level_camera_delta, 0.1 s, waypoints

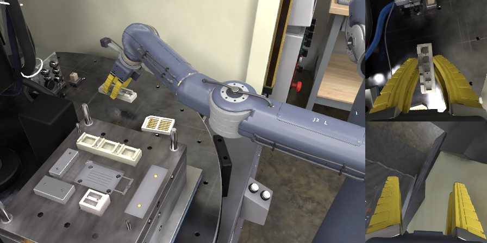R 158 407 1265, 0 100 0, -4 0 -100, 110. L -217 689 884, -45 87 22, 44 0 90, 33. Camera 750, 0 69 73, 100 0 0

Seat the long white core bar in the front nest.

R500500500 L500466501500501500493
